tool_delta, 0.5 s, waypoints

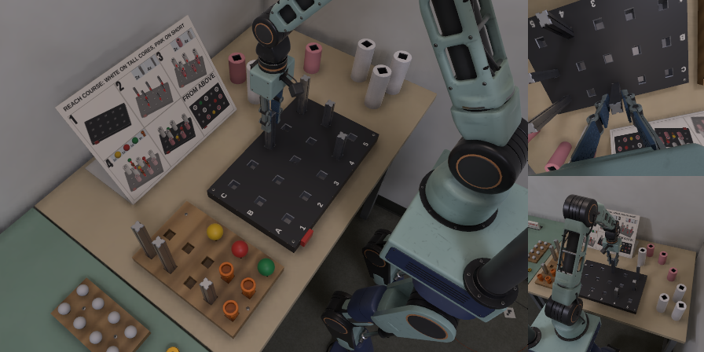R 20 794 719, -1 100 1, -58 0 -81, 27. Camera 929, 0 82 57, 100 0 0

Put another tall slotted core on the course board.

R499500473500500500503
